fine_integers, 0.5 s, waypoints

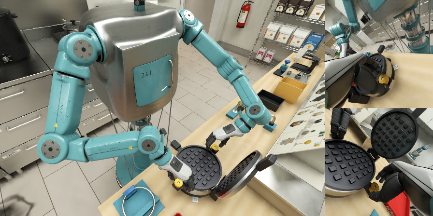R 444 -153 899, 6 3 -100, 95 30 6, 40, tips 15 19 124, 22 74 125, 4 74 125. L 444 81 898, -3 -6 -100, 49 87 -7, 41, tips 15 -19 125, 21 -75 126, 4 -74 125. Base. Camera 578 -393 1495, -53 52 -67, 68 73 4
44401,-15265,89902,18390,25061,848,4037,1535,1899,12427,2163,7428,12492,396,7444,12517,44372,8082,89754,-7996,-30245,1076,4087,1506,-1857,12486,2111,-7452,12564,400,-7436,12518,0,0,0

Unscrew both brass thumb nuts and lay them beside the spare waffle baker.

44501,-15402,89145,27584,13655,433,4056,1542,1875,12428,2162,7434,12490,396,7450,12513,44334,8163,88972,-20562,-23141,796,4159,1520,-1860,12487,2111,-7512,12564,401,-7443,12514,28,23,2
